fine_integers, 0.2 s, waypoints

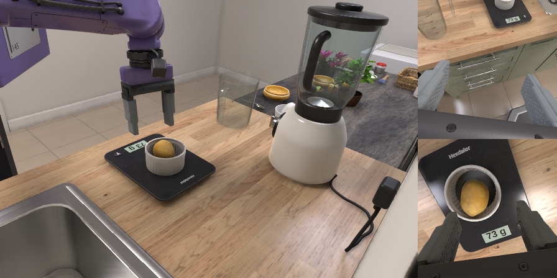R 541 -378 119, 9 -13 -99, -84 -54 -1, 72. L 429 47 269, 36 -67 -65, -92 -36 -13, 94. Camera 602 -951 429, 10 85 -51, 99 -6 9
54115,-37776,11899,26858,-14709,2178,7243,42883,4655,26931,20656,-15093,10631,9400

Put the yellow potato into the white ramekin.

49719,-36775,14759,26164,-14325,3754,9400,42817,4661,26969,20661,-15095,10645,9400
